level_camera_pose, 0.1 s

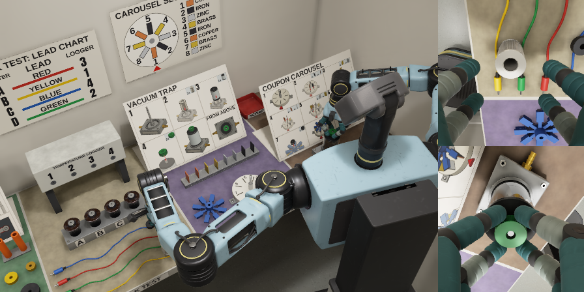R 353 1188 1215, 0 100 0, 85 0 -53, 6, tips 19 -12 130, 19 11 131, -19 12 131, -19 -12 130. L -235 1192 818, 0 100 0, -49 0 87, 55, tips 19 36 131, 19 -35 131, -19 -35 131, -19 36 131. Base. Camera 1315, -4 71 70, 100 5 0
R588797554500600500585500447006t500500500i500500500m500500500r500500500 L441798455500600500451500587055t500500500i500500500m500500500r500500500 B500500500

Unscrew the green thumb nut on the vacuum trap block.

R588797554500600500545500411022t499492501i500509501m500508501r500492501
